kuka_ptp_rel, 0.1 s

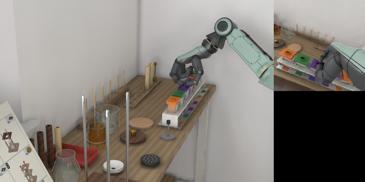R joints -21 -2 122 29 -92 -11, 408 267 93, -24 20 -95, 68 73 -2, 0, tips 22 42 129, 24 69 130, 8 54 78, -14 51 69. Torso joints 653. Base. Camera -1054 955 681, 88 -30 -35, -32 -95 1

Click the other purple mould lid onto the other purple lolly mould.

PTP_REL {A1 0.00, A2 -0.09, A3 -0.19, A4 0.00, A5 0.24, A6 -0.14}
GRIP(0.0)
